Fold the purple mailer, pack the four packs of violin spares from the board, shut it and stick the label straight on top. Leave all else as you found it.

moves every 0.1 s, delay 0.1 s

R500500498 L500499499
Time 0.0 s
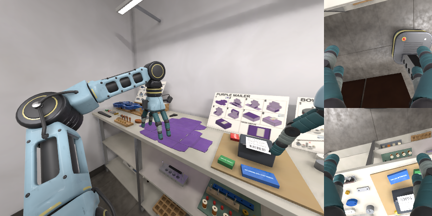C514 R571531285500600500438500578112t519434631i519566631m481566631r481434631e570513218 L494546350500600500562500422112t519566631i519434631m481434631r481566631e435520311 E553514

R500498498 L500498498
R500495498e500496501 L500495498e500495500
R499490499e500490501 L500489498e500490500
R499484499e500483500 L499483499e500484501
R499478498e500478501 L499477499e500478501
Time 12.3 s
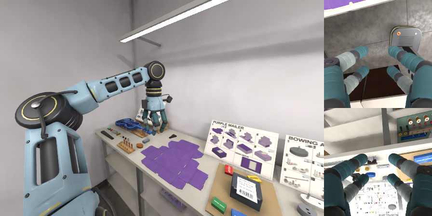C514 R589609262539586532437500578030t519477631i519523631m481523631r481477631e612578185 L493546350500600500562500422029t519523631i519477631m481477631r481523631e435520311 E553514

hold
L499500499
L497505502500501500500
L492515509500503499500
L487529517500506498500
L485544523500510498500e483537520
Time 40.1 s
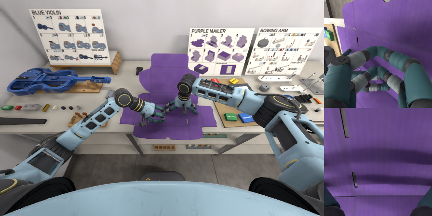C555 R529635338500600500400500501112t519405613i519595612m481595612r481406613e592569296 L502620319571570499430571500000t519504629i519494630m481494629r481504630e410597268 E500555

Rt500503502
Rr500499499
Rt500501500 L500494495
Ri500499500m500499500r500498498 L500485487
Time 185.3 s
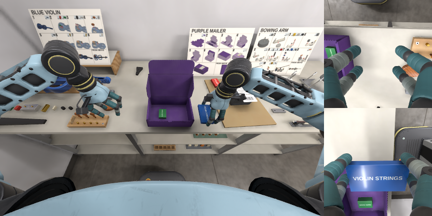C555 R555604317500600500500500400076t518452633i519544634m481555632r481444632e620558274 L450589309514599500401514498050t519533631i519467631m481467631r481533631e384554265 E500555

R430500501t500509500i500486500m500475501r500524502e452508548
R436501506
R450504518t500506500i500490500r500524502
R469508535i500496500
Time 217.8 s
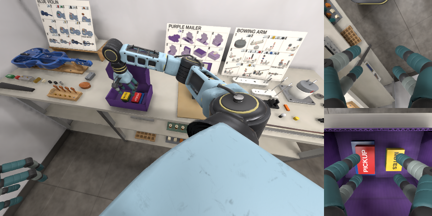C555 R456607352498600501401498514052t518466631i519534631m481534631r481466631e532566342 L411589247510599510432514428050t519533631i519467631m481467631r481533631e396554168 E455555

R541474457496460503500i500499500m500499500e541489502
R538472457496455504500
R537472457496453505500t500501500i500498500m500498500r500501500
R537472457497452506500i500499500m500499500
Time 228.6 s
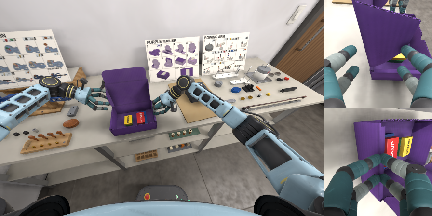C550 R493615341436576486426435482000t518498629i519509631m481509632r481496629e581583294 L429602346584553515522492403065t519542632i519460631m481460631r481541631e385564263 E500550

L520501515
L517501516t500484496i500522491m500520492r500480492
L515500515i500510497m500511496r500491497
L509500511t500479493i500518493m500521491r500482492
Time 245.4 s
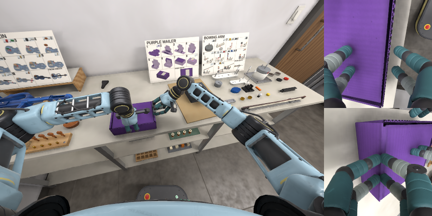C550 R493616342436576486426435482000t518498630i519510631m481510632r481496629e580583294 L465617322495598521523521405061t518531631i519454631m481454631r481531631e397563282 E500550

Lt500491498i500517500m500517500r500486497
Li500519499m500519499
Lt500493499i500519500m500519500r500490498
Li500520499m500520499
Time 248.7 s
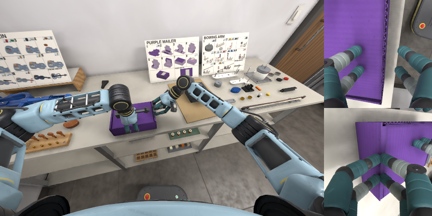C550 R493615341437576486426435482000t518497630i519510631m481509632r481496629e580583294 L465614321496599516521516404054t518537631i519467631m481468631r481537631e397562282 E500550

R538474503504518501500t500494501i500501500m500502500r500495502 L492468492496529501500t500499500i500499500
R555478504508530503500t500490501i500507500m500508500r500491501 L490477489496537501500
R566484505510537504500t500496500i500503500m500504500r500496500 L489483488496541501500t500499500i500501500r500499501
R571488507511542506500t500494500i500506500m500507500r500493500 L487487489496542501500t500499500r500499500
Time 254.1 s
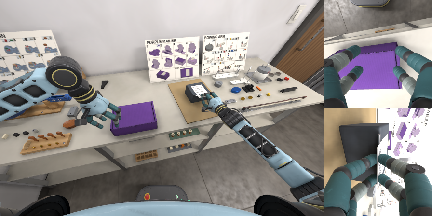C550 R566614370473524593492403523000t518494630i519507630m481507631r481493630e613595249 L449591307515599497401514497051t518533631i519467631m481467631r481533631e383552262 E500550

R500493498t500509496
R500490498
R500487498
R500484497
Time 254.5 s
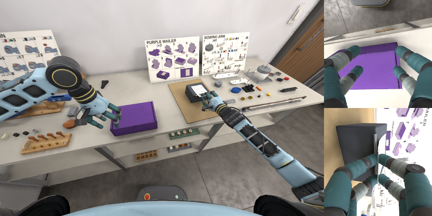C550 R566612370473525593492403523000t518495630i519507630m481506631r481494630e614594249 L449591307515599497401514497051t518533631i519467631m481467631r481533631e383552262 E500550

R501481496
R501479496
R501477496
R501471493
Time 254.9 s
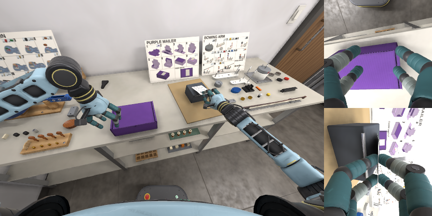C550 R567606369473525593492403523000t518495630i519507630m481506631r481494630e616592250 L449591307515599498401514497051t518533631i519467631m481467631r481533631e383552262 E500550

R502466491
R502462488
R503463488
R502472491
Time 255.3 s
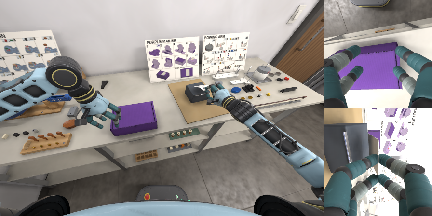C550 R567596366473525593492403523000t518495630i519507630m481506631r481494630e620586249 L449591307515599497401514497051t518533631i519467631m481467631r481533631e383553262 E500550

hold
hold
hold
hold
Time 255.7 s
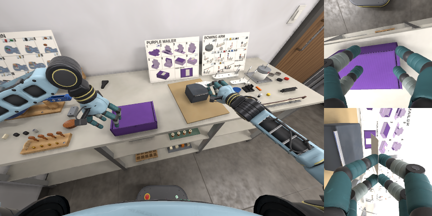C550 R568590365473525593492403523000t518495630i519507630m481506631r481494630e623581248 L449591307515599497401514497051t518533631i519467631m481467631r481533631e383552262 E500550

hold
R478500492e493511505 L498500505501499501500t500497500i500504500m500504500r500496500
R455500485499500500500 L495500513501498502500t500494499i500509499m500509499r500491499
R437500479499501500500 L493501519500497502500t500498500i500503500m500503500r500497500
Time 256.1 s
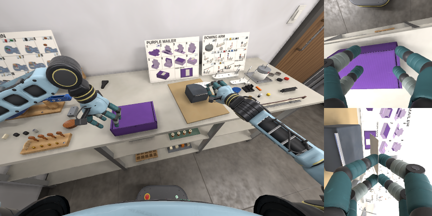C550 R565591364473525593492403523000t518495630i519507630m481506631r481494630e622582249 L449591308514599498401514497048t518532631i519468631m481469631r481532631e383552262 E500550

R431499477 L492501521500497502500t500494499i500508499m500508499r500492499
R429498476499501500500 L491502520500496503500t500500501i500499500m500498500r500501500
R429498475499501500500 L492501520t500499500i500501500m500501500r500499500
R429498475498501500500 L492501520501496503500i500498500m500498500r500502500
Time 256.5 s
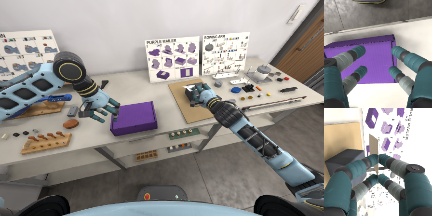C550 R543591357474526593492403525000t518495630i519507630m481506631r481494630e612595253 L446592315511599498401511493038t518528631i519473631m481474631r481526631e385553265 E500550

R430498476e447531522 L493501520501497503500t500499500i500501500m500501500r500500501
R429499476e444527521 L492501521501496503500t500496499i500506499m500506499r500495499
R430499476499500500500e442522519 L493501521501496503500t500497500i500502500m500502500r500498500
R430499475499501500500e439519516 L493501521501496502500t500497499i500505499m500504499r500495499
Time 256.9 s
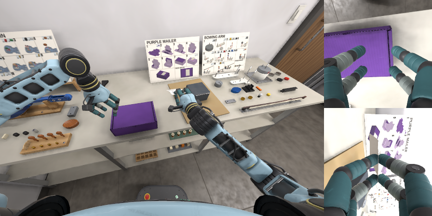C550 R520591349475528593492404527000t518495630i519506630m481506631r481494630e595606259 L444592322509600498401508489035t518526631i519475631m481475630r481525631e387553269 E500550

R430499475 L493501521501497502500t500498501i500500501m500500501r500499501
R429499475499501500500 L493501520501497502500t500498500i500504500m500504500r500496500
R427499475i500487494m500485492r500513494 L493501520501496503500t500498501i500501501m500501501r500499501
R427499474498500500500e434500508 L492501522501496503500t500497499i500504499m500504499r500496499
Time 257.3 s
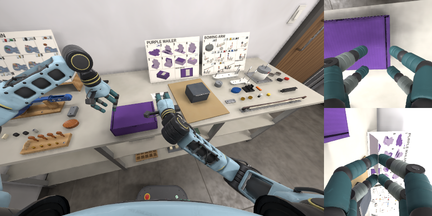C550 R497591341477529593492404528000t518495630i519506630m481506631r481494630e575612263 L441593329506600499401506486030t518524631i519478631m481478631r481523631e389553272 E500550

R431499475e440495507 L492501522501496503500t501500500i500500501m500499500r500500501
R450499481499500500500e461491512 L495500516t500499500i500499500m500499500
Re484489518 Lr500501500
R487500494e497488521 L500499504501499501500i500502499m500501500r500498499
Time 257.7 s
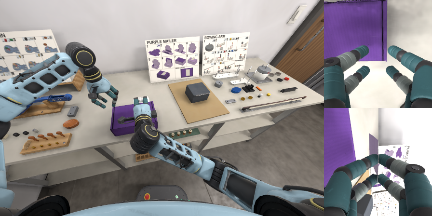C550 R478591334478530593492405529000t518495630i519506630m481505630r481494630e555611265 L439593335504600499402504482028t519522631i519479631m481478630r481522631e392553276 E500550

R478502491499500500500e486489515 L499500509501498502500t500496499i500508498m500506499r500492498
R464507487e472490506 L495500516501497502500t500497500i500503500m500503500r500498500
R465517488e475496498 L492501522501496503500t500497499i500503499m500503499r500496499
R477524491e488501495 L491501522t500501501i500499501m500499501r500501501
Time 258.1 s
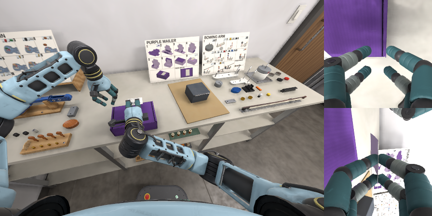C550 R468592330479531593492405530000t518495630i519506630m481505630r481494630e550608270 L437594339502600500402502480021t519519631i519482630m481481630r481518630e393553277 E500550

R492521495 L495501515501497502500t500500501i500499501m500500501r500501501
hold
hold
hold
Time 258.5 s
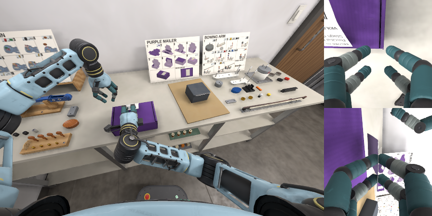C550 R465598329478531593492405530000t518495630i519506630m481505630r481494630e548608269 L435594344500600500403500477022t519519632i519481631m481481631r481519631e396553280 E500550

L500499499
hold
R501503500 L512502499e504497504
R501507500 L528505497
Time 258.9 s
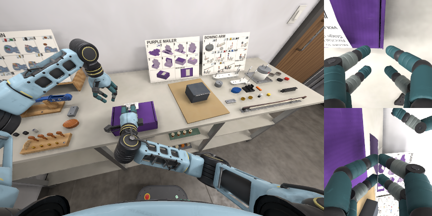C550 R465598329478531593492405530000t518495630i519506630m481505630r481494630e548608269 L435594345500600500403500476022t519519632i519481631m481481631r481519631e396553280 E500550

R501512500 L543509496
R501514500 L551511495
R502515499499500500500 L554512495500501500500
R501515497498500500500 L554512495
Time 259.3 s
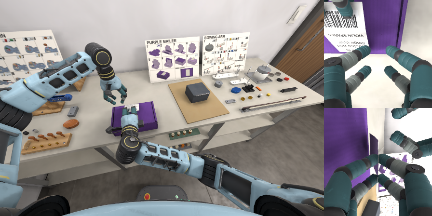C550 R465602329478531593492405530000t518495630i519506630m481505630r481494630e549609268 L448597344500600500403500477022t519519632i519481631m481481631r481519631e400554284 E500550

R502514495497500500500 L543509495
R502513493497500499500 L527505496
R502511494
R501509495498500499500
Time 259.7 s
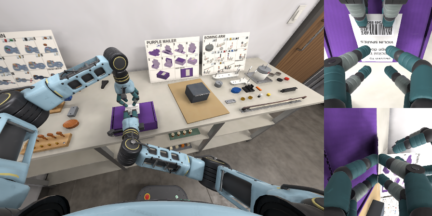C550 R465607328479534592492406533000t518495630i519506630m481505630r481494630e549610266 L460600343500600500403500477022t519519632i519481631m481481631r481519631e407556289 E500550

R501507496 L501506499
R501506497498500500500 L501515499
R502505497 L501523498
L501527498
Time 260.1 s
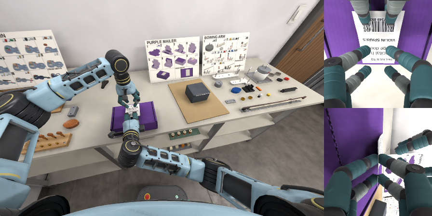C550 R465610327479535591491407534000t518495630i519506630m481505630r481494630e550610265 L461602343500600500403500477022t519519632i519481631m481481631r481519631e407556289 E500550

L501526497
L501521498
L501516499
Ri500488494r500512494 L501513499e500502500
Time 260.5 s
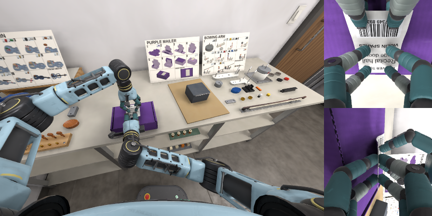C550 R465610327479536591491407535000t518495630i519506630m481506631r481494630e550611265 L461611343500600500403500477022t519519632i519481631m481481631r481519631e407560289 E500550

R501499499t500504498i500494497m500493496r500506497 L501512499
R501497499t500500499i500500499m500500499r500499500 L501514499t500501500
Rt500498500i500502500m500502500r500497500 L501513500i500499500
Rt500496500i500504500m500504500r500496500
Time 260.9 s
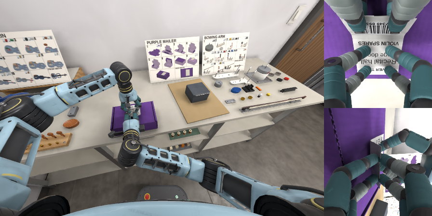C550 R465610327479537590491407536000t518492631i519508630m481507631r481492631e549611266 L461613343500600500403500477021t519518631i519482631m481481631r481519631e407560289 E500550

R501498498501498500500t500495499i500507500m500507500r500495499 Lm500499500
R502499497501495500500t500497499i500503500m500504500r500498499
R502500496500492500500t500495499i500504500m500505500r500495499 Li500498501m500499501r500500501
R503501494500490500500t500496499r500496499 Lt499502501m500499501
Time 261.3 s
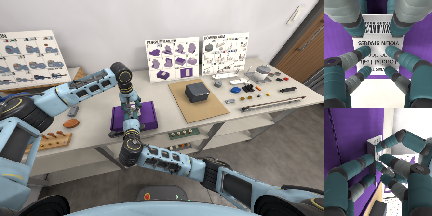C550 R465609327477537590490407535010t518486631i519512631m481512631r481486631e550611267 L461613344500600501403500477021t519518631i519482630m481481630r481519630e407560290 E500550

R503501493500489500500r500496499
R504501491501489500500t500498499i500502500m500502500r500497499
R505502490501489500500e523500503
R505502489501489500500r500498499 Lm500498502
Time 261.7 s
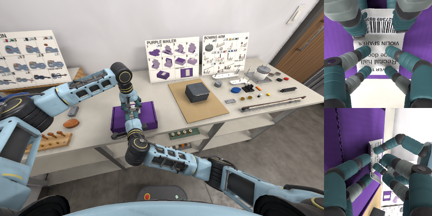C550 R465609326467537587486407534017t518482632i519515631m481515631r481483631e555611267 L461613343500600501403500477021t519518631i519482631m481482630r481519630e407560290 E500550

R506502486501491500500t501502498r500499499 Li500497502
R506501483r500500499 Lr500501502
R505501481i500499500m500498500r500502499
R505500480t500505499i500494498m500493498r500508496 Lt499502501
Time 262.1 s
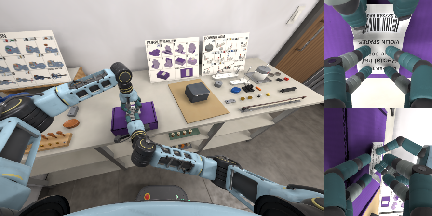C550 R466609323460537584483407533016t519483630i519515631m481515631r481482633e560611268 L461613343500600501403500477021t519519631i519482631m481483631r481518631e407560290 E500550

R504499482t500507499i500489496m500489496r500514494 Li500496501m500496502
R503498485t499508498i500488495m500488495r500515492 Lt499502501
Rt500498502i500505502m500505502r500501498 Lm500495502r500503502
Rt500495502m500509503 Lr500504502
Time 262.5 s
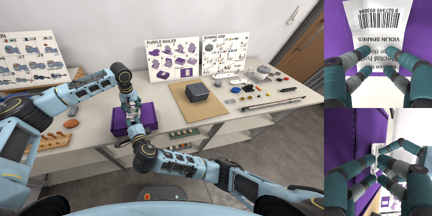C550 R467609319459536584483407532000t519490629i519506627m481506627r481492629e562612267 L461613344500600502403500477022t518519631i519481631m481482631r481517631e407560290 E500550

Lm500495502r500505502
Lt500503501
Lm500494502r500506502
hold
R500501502 Li500496501r500507502
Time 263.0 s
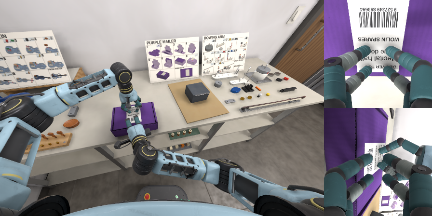C550 R467609319459536584484407532015t519484631i519515631m481515631r481485631e562612266 L461613344500600502403500477022t518519631i519481631m481482631r481517631e407560290 E500550

R499502503 Lt501503501m500493502
Lr500508502
hold
R500500502 Lm500492502r500509502
hold
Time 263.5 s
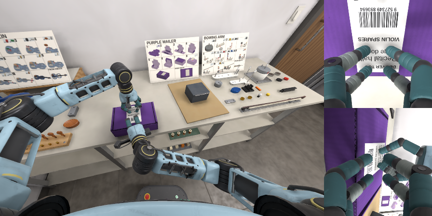C550 R467609319459536584484407532015t519484631i519516631m481515631r481485631e562612266 L461613344500600502403500478022t518519631i519481631m481482631r481517631e407560290 E500550

Lr500510503
Lt501505501i500494501m500489502r500512503
R501499495 L499506498r500513503
R504495489499500500500t500496500i500504500m500504500r500496500 L500500496t501507500i500492500m500487502r500515502
R517487488493500497500 L501493495t500508500i500491500m500486502r500517502
R533477491485501493500m500504500r500496500e507497505 L502487493t500506500i500495500m500487502
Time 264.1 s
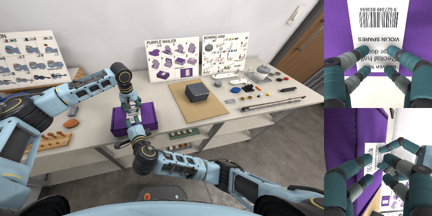C550 R468609318459536584484407532016t519484631i519516631m481516631r481484631e562612265 L461613343500600501403500477028t519522631i519478631m481479631r481519631e407560289 E500550

R546470495479501490500t500495500i500505500m500506500r500495500e505494512 L505486484t499500500i500501500r500510501
R552467497476500488500 L507490473t500497500i500504500m500504499r500496499
R541474497480499490500 L509496466t500496500m500508499r500491499
R524485497 L508501465m500509499r500490499
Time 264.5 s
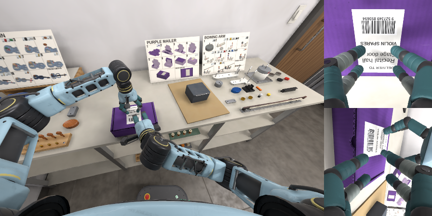C550 R480601315464555575476417550027t519478631i519521631m481522631r481479631e565611267 L463609338500600501403500477035t519526631i519475631m481468633r481533633e405559288 E500550

R510494498r500499500 L505504473
L503507483m500503499
L502509492
R501500500500501500500 L502511497
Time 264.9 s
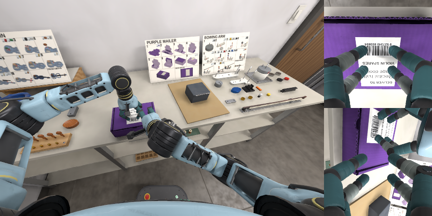C550 R486597315466565568471424558030t519477631i519523631m481523631r481477631e563610269 L465610330500600501403500477030t519523631i519477631m481476632r481524632e402560285 E500550

L502512498
R501500499 L501511498
L501508498
hold
